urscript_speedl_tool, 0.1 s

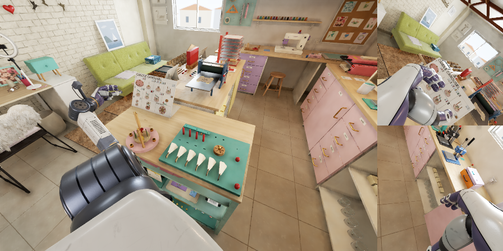R 446 297 104, 0 100 0, 93 0 38, 96, tips 15 -12 123, 21 106 124, 4 106 125, -13 107 122, -28 104 102. L -386 353 678, 74 14 66, 67 0 -75, 44, tips 15 -18 124, 24 -76 125, 6 -76 125, -10 -40 66, -21 -39 59. Head 51 42. Camera 719, 0 67 74, 100 0 0

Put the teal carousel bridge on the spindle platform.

speedl(in_tool([0.000, 0.000, 0.000, 0.00, 0.00, 0.00]), a=5) # right
rq_move(0) # right
set_thumb([0.000, 0.000, 0.000]) # right
set_index([0.000, 0.000, 0.000]) # right
set_middle([0.000, 0.000, 0.000]) # right
set_ring([0.000, 0.000, 0.000]) # right
set_little([0.000, 0.000, 0.000]) # right
speedl(in_tool([-0.076, 0.099, 0.191, -0.64, -0.83, 0.17]), a=5) # left
rq_move(134) # left
set_thumb([0.000, 0.000, 0.000]) # left
set_index([0.000, 0.000, 0.000]) # left
set_middle([0.000, 0.000, 0.000]) # left
set_ring([0.000, 0.000, 0.000]) # left
set_little([0.000, 0.000, 0.000]) # left
set_head([0.00, 0.00])
